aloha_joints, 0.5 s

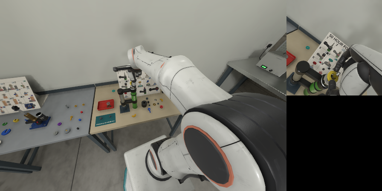R joints 3 -15 121 -16 42 -2, 550 -14 1059, 1 0 -100, 99 -14 1, 16, tips 25 40 155, 25 91 156, 9 64 89, -15 61 79, -31 60 72. Torso joints 455. Base. Head -23 48. Camera 14 126 1521, 62 -26 -74, -39 -92 0
[0.049, -0.256, 2.111, -0.285, 0.741, -0.041, 0.12, 0.025, 0.040, 0.155, 0.025, 0.091, 0.156, 0.009, 0.064, 0.089, -0.015, 0.061, 0.079, -0.031, 0.060, 0.072, 0.455, 0.000, 0.000, 0.000, -0.398, 0.830]

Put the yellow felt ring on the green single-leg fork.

[0.053, -0.257, 2.118, -0.280, 0.734, -0.044, 0.01, 0.025, 0.046, 0.153, 0.026, 0.085, 0.154, 0.009, 0.063, 0.090, -0.015, 0.061, 0.079, -0.031, 0.059, 0.072, 0.455, 0.000, 0.000, 0.000, -0.397, 0.830]
